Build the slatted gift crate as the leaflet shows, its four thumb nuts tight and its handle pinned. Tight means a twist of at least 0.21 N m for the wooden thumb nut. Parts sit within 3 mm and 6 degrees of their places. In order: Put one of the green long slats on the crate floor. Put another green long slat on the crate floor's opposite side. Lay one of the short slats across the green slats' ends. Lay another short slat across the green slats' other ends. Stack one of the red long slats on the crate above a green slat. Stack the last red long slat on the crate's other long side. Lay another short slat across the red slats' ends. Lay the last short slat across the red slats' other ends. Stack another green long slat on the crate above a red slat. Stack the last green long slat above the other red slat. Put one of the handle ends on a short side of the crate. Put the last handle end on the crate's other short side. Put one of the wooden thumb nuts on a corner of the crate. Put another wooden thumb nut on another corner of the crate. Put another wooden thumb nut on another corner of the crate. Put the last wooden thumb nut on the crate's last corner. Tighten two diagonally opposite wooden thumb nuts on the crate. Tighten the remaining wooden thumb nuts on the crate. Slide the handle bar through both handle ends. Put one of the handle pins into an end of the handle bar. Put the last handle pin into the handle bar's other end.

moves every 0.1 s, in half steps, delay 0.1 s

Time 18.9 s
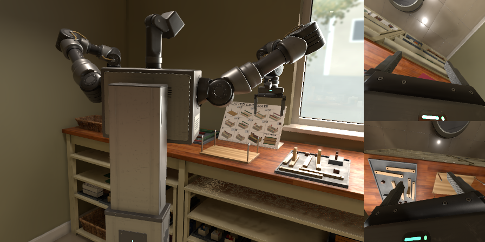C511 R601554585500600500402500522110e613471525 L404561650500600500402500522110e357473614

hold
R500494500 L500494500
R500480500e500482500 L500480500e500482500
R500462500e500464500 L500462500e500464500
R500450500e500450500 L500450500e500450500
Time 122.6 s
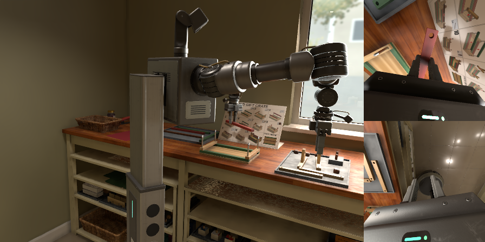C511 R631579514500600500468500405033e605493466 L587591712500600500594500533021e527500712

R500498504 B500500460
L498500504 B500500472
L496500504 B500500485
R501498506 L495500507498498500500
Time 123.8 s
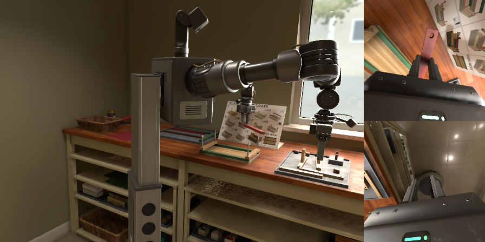C511 R624579499500600500457500410033e591493452 L602591701500600500597500524021e544500705

hold
hold
L485498494500492500500
L466498484500480500500
L436498472500462500500
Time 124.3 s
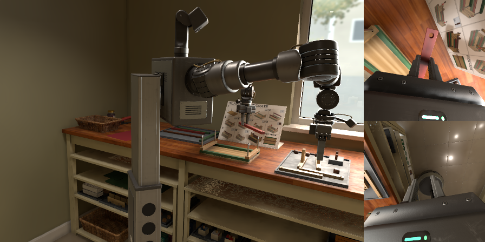C511 R624579499500600500457500410033e591493452 L601591700500600500597500525021e544500706

L412498459498448500500e438488549
L397498455498438500500e437486545
L399496455498438500500
L404500459498438500500
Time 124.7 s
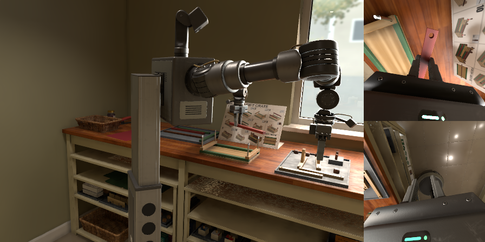C511 R624579499500600500457500410033e591493452 L586591694500600500584500554021e533499714

L412504461498442500500e453490527
L429510471498456502500e472488514
L449512481500470502500
L473516492500484502500
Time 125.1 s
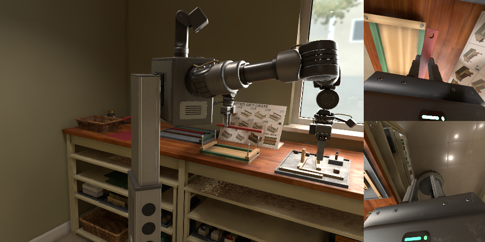C511 R624579499500600500457500410033e591493452 L571591687501600500561499579021e524497720

L488518498
L498514500
L500512500
hold
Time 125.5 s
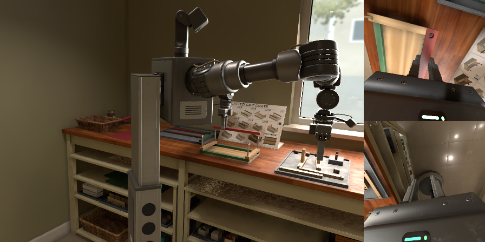C511 R624579499500600500457500410033e591493452 L566594685500600500553500585021e523499720

hold
hold
hold
hold
L502512502
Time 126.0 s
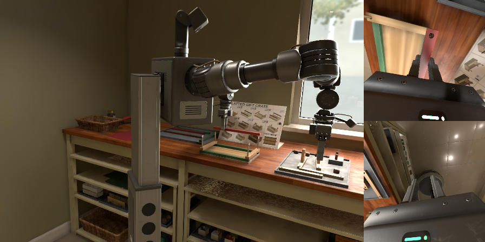C511 R624579499500600500457500410033e591493452 L566595685500600500553500585021e524500720

L504522501
L504520501
L504508499500500498500
hold
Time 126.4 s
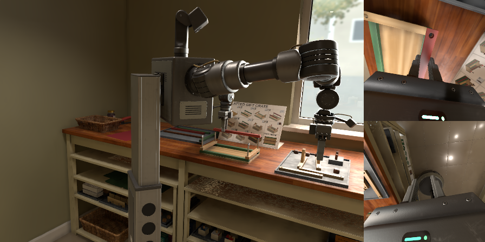C511 R624579499500600500457500410033e591493452 L566598686500600500553500585021e525502720

hold
hold
L498542502
L497582505
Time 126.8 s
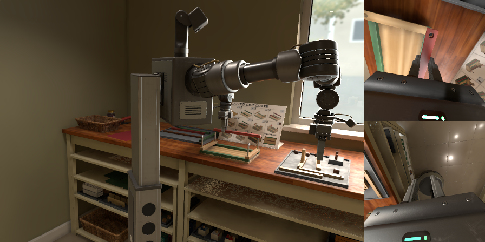C511 R624579499500600500457500410033e591493452 L567598686501600500553500585021e524502720

L496592503
L498566502e509538495
L500540502e509522495
L500526502e504514497
